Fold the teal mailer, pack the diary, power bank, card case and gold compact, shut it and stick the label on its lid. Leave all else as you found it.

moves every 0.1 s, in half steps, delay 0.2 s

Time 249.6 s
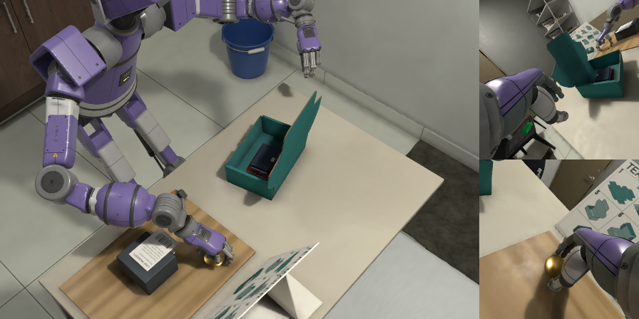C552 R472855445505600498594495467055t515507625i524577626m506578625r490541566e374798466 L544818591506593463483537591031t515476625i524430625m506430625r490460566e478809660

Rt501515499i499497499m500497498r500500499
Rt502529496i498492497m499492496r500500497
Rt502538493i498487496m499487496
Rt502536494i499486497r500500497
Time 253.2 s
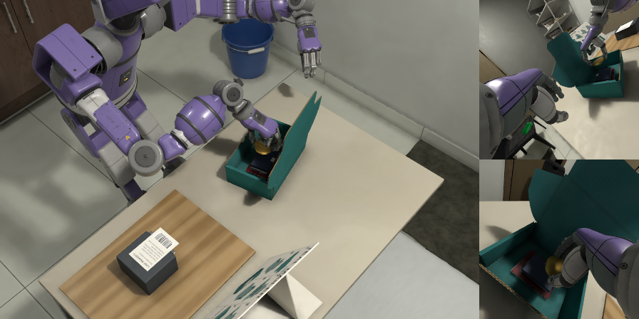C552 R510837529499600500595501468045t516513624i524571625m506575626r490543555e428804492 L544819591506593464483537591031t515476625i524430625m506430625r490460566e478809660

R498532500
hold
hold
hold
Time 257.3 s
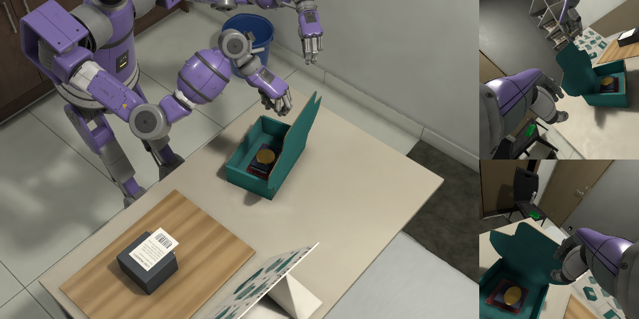C552 R517782517505600497587495451025t515527624i524567625m506567625r490540566e434774498 L544804591506593463483537591031t515476625i524430625m506430625r490460566e477794659

R542502474e513472509
R513502491
hold
hold
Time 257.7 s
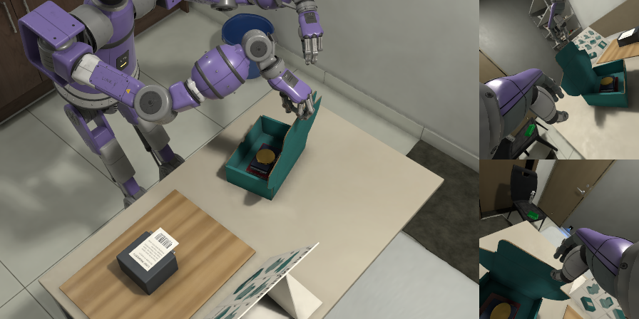C552 R528779510503600499587497451025t515527624i524567625m506567625r490540566e439760500 L544804591506593463483537591031t515476625i524430625m506430625r490460566e477794659

hold
hold
hold
R502518500
R502538500
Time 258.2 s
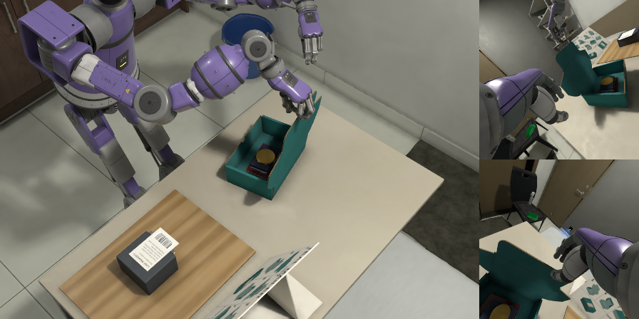C552 R528779510503600498587496451025t515527624i524567625m506567625r490540566e439761499 L544804591506593463483537591031t515476625i524430625m506430625r490460566e477794659

R502546498
R502542498t500503500i500497500m500497500
R502528498t500506500i500495500m500495500
R500512500i500495500m500495500
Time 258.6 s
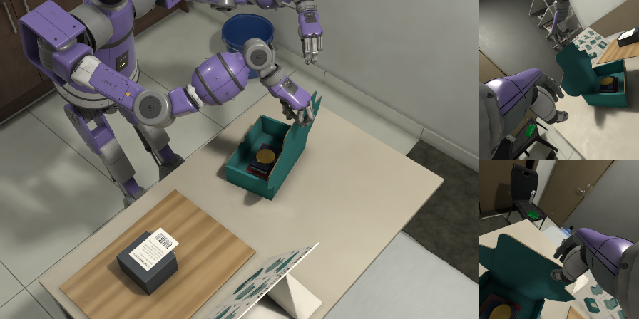C552 R529787510503600498587497451025t515527624i524567625m506567625r490540566e438765500 L544804591506593463483537591031t515476625i524430625m506430625r490460566e477794659

R500502500t500505500i500494500m500495500
Rt500504500i500494500m500495500
Rt500504500i499494500m500495500
Rt500504500i499494500m500495500
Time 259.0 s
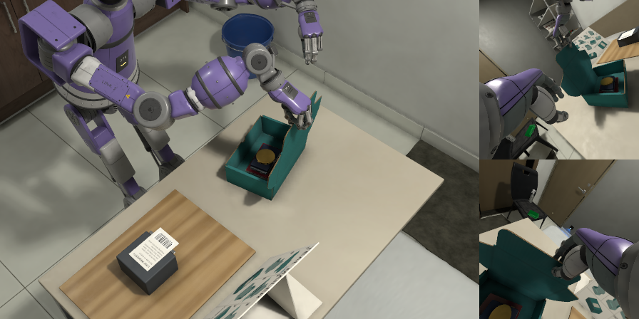C552 R529790509503600498587496451012t515533624i524560626m506560625r490540566e438767500 L544804591506593463483537591031t515476625i524430625m506430625r490460566e477794659

Rt500505500i500494500m500495500
R498500500500500498500t500505500m500495500
R488500505493500487500t500501499m500499499
R475500512486500475500t500506497i498495498m499498498r500500499
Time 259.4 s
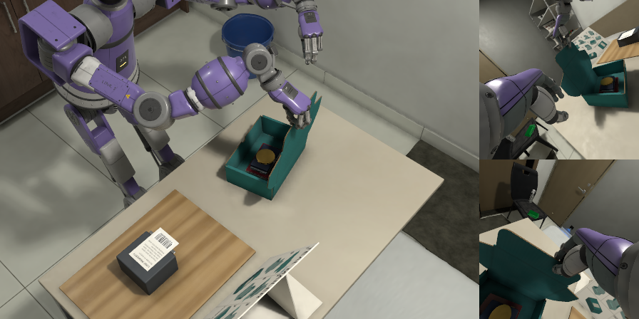C552 R529790509504600498587496451001t515538625i524553626m507554626r490540566e438767499 L544804591506593463483537591031t515476625i524430625m506430625r490460566e477794659

R471504516483500469500t501512495i498493497m499496497r500500497
R473508516481500467500t501515495i498493497m499495498
R475512514481500469500i498492497m500495498r500500497e462538477
R477516512481500469500t501512496r500500497e464534481
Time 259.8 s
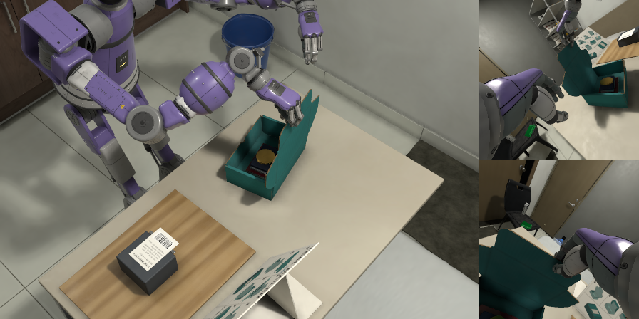C552 R524790512525596486584471453000t515539624i524553626m506553625r490540564e430777494 L544804591506593463483537591031t515476625i524430625m506430625r490460566e477794659

R481520510481500469500i497491496m500494497r500500497
R483526509484500471500r500500497
R485532507483500469500
R485538507481500469500t501510497i498489496r500501497 L502500498500498502500t500497500i500503500m500503500
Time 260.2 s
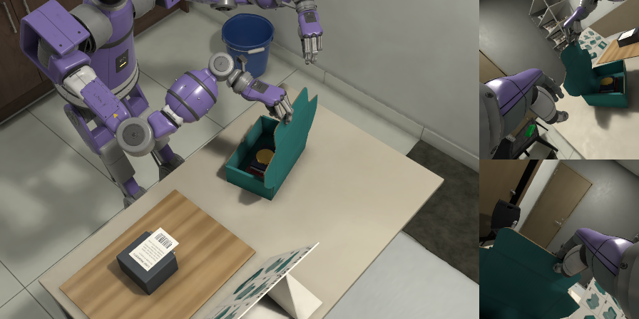C552 R521790514544586476575449458000t515541623i524554626m506554625r490540560e424782491 L544804591506593463483537591031t515476625i524430625m506430625r490460566e477794659

R488546505482500471500t501510497i499490497 L503502494499490512500t500495499i500502500m500502500
R490556505482500471500e468542507 L505506488498480522500t500490498i500504499m500504499r500500498
R492558505481502469500i497488496r500501499e471540510 L507506485496474528500t499500500i500501500m500501500r500500501
R492564503484502471500 L505504484496474528500r500500501
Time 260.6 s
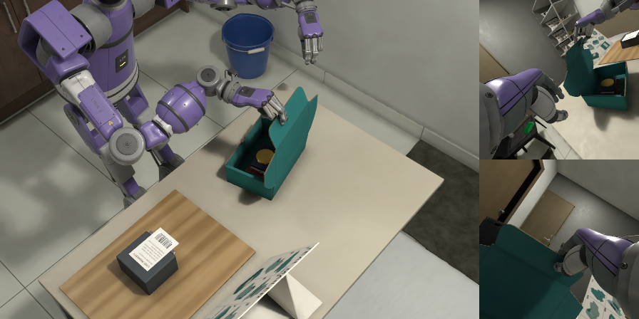C552 R518795515566566464558425467000t515544622i525557627m507557626r490541557e415792491 L544805590501593463473536589023t515471624i524433625m506433625r490460566e477794658

R498568500484500473500 L505504486496474528500t500504501r500500501
R502562498486500479500t501508497i498491497m499494497r500501499 L505506486496474528500
R502534498496500494500t500504498i500497499m500498499r499500500 L505508486496474528500
R500504498505500512500t500502499i500499499m500498499r500499500 L505508486496476528500
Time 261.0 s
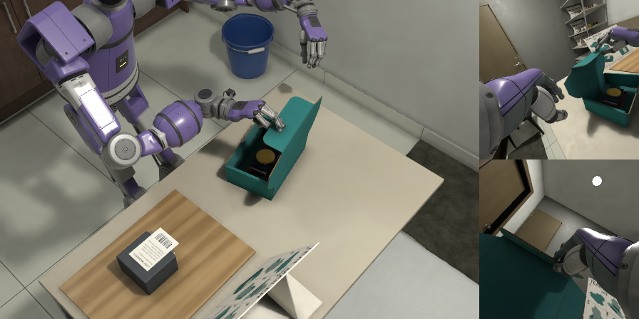C552 R517804516577548458541412476002t515541624i525557627m507558626r490542556e411799494 L544805587490591460451531582025t515473624i524433625m506433625r490460566e478794658

R498480500510500521500t500501499i499499499m500498499 L503506486496474528500
R492464501510500523500t500500499i499499499m500499499e507476481 L503508488496474528500
R474444506514500525500t500498500i499500500m500501500e508470475 L501510488496474528500
R458434507518500527500t500497500i499502500m500503500e506472475 L503508486496474528500
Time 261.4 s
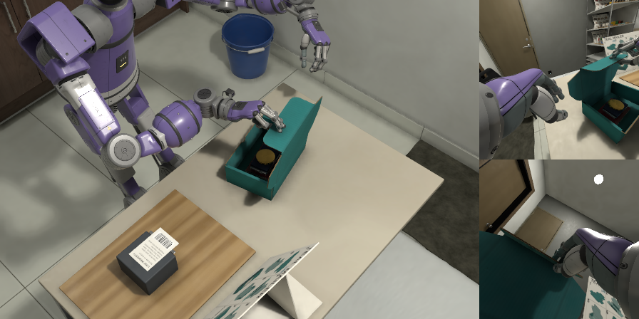C552 R516801516573556460548417473004t515541623i525560627m507560626r490541556e411798493 L544807583478586453429518568025t515473624i524433625m506433625r490460566e478795657

R452452498524498522500t500490501i499509499m500507500r500499504e492482475 L505506482496476526500
R451472484529498516500t500489501i499509499m500507499r500499505e474490472 L510504477494478525500
R456498472533498507500t500491501i500505499m500504500r500500507e454500472 L523500464492484523500
R457512465536498503500r500500505e439506471 L536498447490490519500
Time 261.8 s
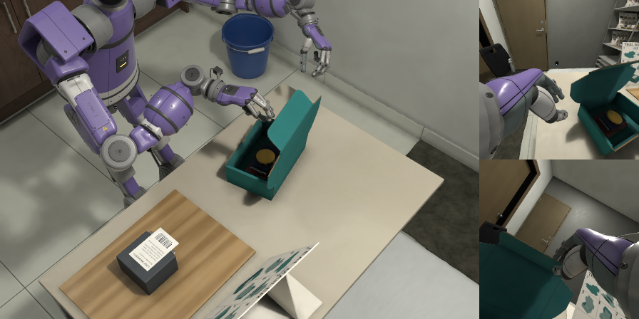C552 R507792517564571470560430462016t515534624i524565626m507565626r490541559e411794488 L545808580470579447417506555025t515473624i524433625m506433625r490460566e478796656

R459522461538498501500t500497500i500499499m499500500r500500504e431506471 L548496430487494513500
R459522459538500501500 L554494423485496511500
R458522457538498501500i500499500 L536494447488498505500
R460522457538498503500
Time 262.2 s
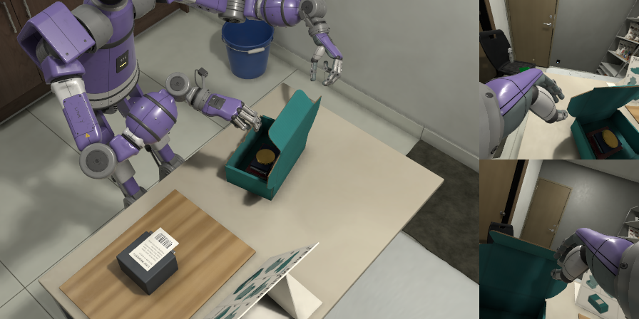C552 R497795510562578491562444446025t515527624i524567625m506567626r490540565e398795482 L553807567464570438413499549025t515473624i524433625m506433625r490460566e485796645

R470520456536496503500
R482520455534492503500 L500500502500500500500
R496522448533488505500e452464472
R507520443531486508500e469458470
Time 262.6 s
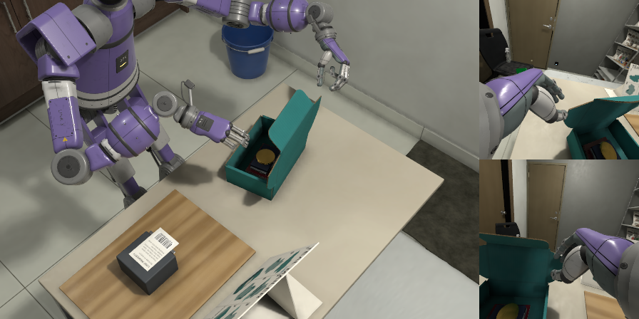C552 R490799502561578515565462434025t515527624i524567626m506567625r490540566e383794476 L556806563464567435413500549025t515473624i524433625m506433625r490460566e489795638

R523518438529482508500e492454473
R539518437527480508500e514454475 L500500502
R551514432527476508500e538452479
R554514429525476510500e558472493
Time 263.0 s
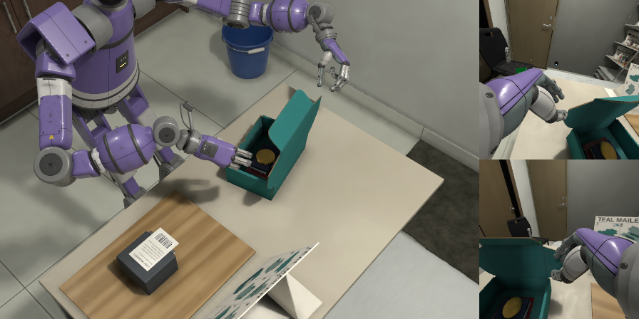C552 R494804489552575542576483437025t515527624i524567626m506567625r490540566e377783469 L556806562463567435413499549025t515473624i524433625m506433625r490460566e489795638

R557510431521476508500e575488508
R555512437521476508500e592496519
R541506457516482505500e576496518
R519504482
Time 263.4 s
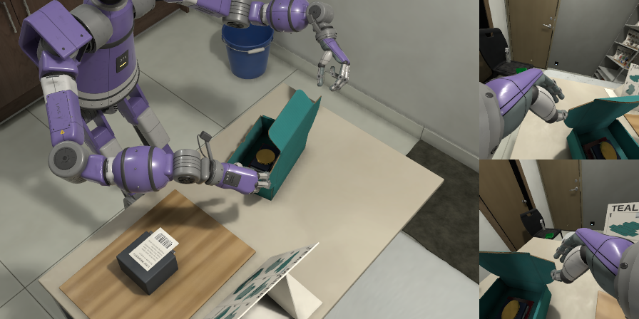C552 R504806476539570560585497448025t515527624i524567626m506567625r490540566e387779469 L556806562463567435413499549025t515473624i524433625m506433625r490460566e489795638

R504500496500498500500
hold
hold
hold
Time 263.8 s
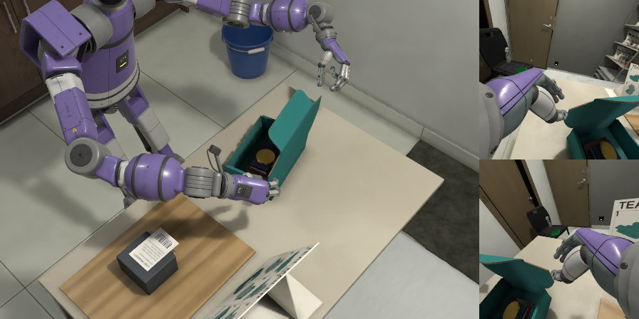C552 R507806473534567566589501454025t515527624i524567626m506567625r490540566e397778471 L556806563463567435413499549025t515473624i524433625m506433625r490460566e489795638

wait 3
R498500502
hold
hold
R502504502 L498502498
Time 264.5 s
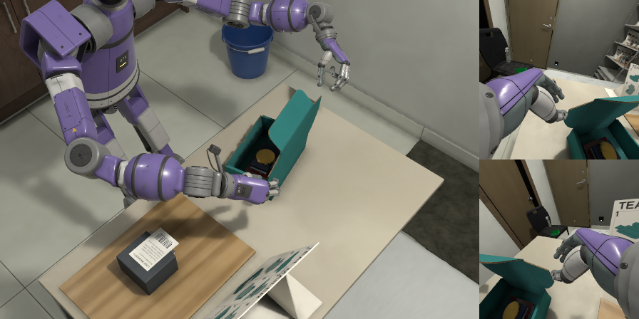C552 R507807473534567566589501454025t515527624i524567626m506567625r490540566e397778471 L556806563463567435413499549025t515473624i524433625m506433625r490460566e489795638

R507516515 L489516483
R515528533 L479530468
R518536545 L473538458
R516532543t500502501i500496500m500497500 L473532460t500496500i500503500m500503500
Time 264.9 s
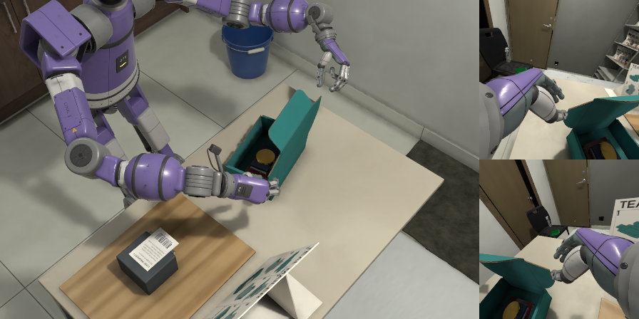C552 R508809475534567566589501454025t515527624i524567626m506567625r490540566e398780472 L554809560463567435413499549025t515473624i524433625m506433625r490460566e488797637

R508520527t500504501i500494500m500495500 L482520473t500494500i500505500m500505500
R503508512t500505500i500494500m500495500 Li500505500m500505500
Rt500506500i500494500m500495500 Lt500495500i500505500m500505500
Rt500506500i500494500m500495500 L500500500t500495500i500505500m500505500
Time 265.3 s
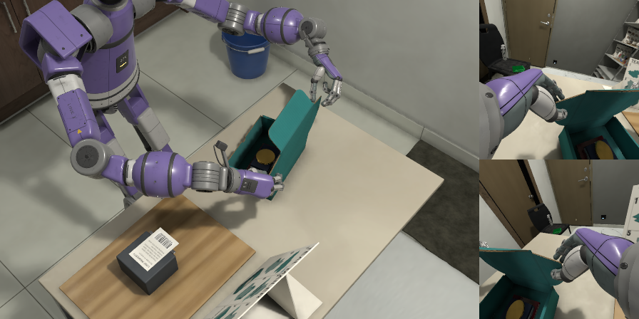C552 R511814483534567566589501454019t515529625i524562626m506563626r490540566e399783474 L550814553463567435413499549017t515469625i524437625m506437625r490460566e485800635

Rt500505500i500494500m500495500 Lt500495500i500505500m500505500
R500500500t500506500i500493500m500494500 Lt500495500i500505500m500505500
Rt500506500m500494500 Lt500495500i500505500m500505500
Rt500506500i499497499m500494500 Lt500495500i500506500m500506500
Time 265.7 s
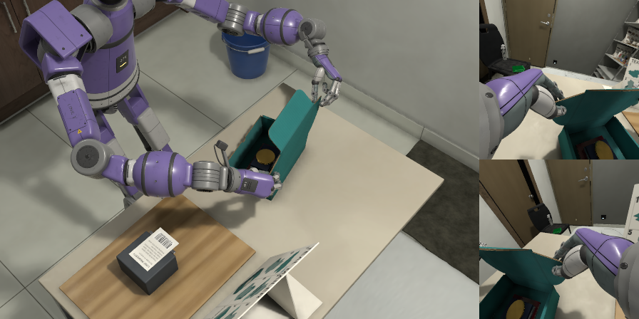C552 R511814483534567566589501454007t515535625i524556626m506558626r490540566e399783474 L550814553463567435413499549006t515464625i524442626m506442625r490460566e485800635

Rt500505498i499495498m500499499 Lt500497499i499502499m500501499
Rt501510495i498493497m500498497r500500498 Lt501491496i499504497m499503497r500500498
Rt502515493i497490496m500495496r500500497 Lt501485494i498506497m499505496r500500497
R500500500m500495497r500500497 Lr500500497
